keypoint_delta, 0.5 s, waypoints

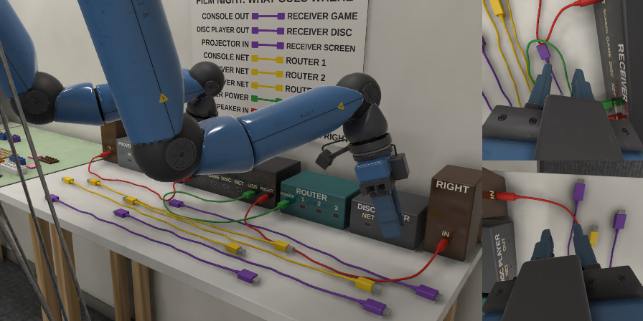R 254 331 725, 31 94 -13, -41 0 -91, 32. L -106 334 1035, -15 95 29, 88 0 47, 32. Base. Camera 426, 0 29 96, 100 0 0

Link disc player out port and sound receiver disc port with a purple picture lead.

R546526454501499468475498485 L468526513458499498487500464
